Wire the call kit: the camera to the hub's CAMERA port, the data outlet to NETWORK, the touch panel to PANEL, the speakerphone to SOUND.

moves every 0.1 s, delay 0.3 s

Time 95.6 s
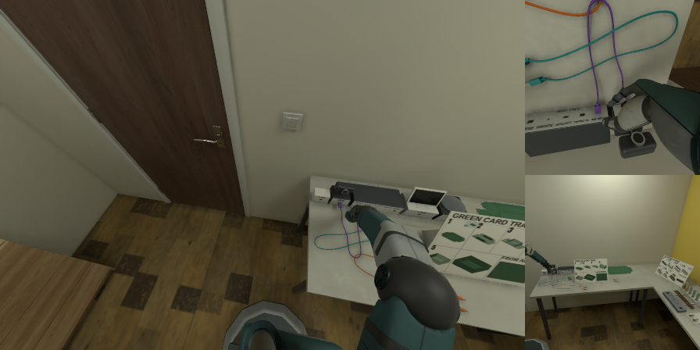C554 R610692343568538562452588499007t515539625i521581626m505541564e557585256 E600554

R504500497503505502500
R509499495506511504500
R515499492511517506500
R520499490515522508500
R522499488517524509500
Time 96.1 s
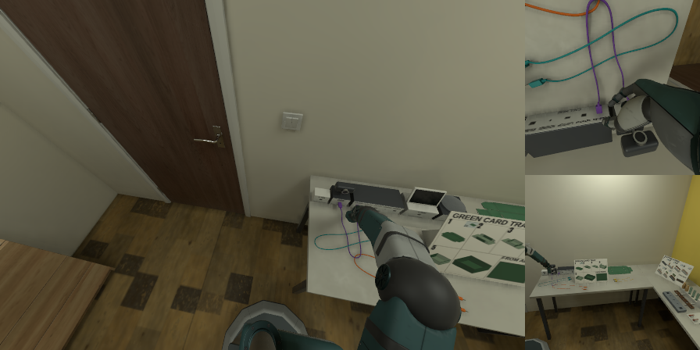C554 R612692342571538560450587504007t515539625i521581626m505541564e557585256 E600554

R523499488518524510500
R522500488519524510500
R523501487519524511500
R523500488519523511500
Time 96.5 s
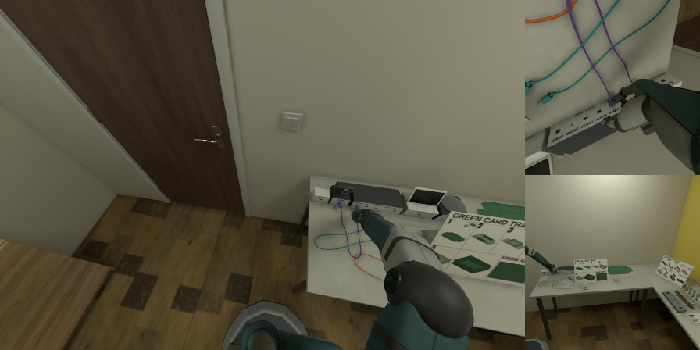C554 R621691337584536541447574542007t515539625i521581626m505541564e561584254 E600554

R523500488520522511500
R522501489521521511500
R522502488521521512500
R522502488522520512500
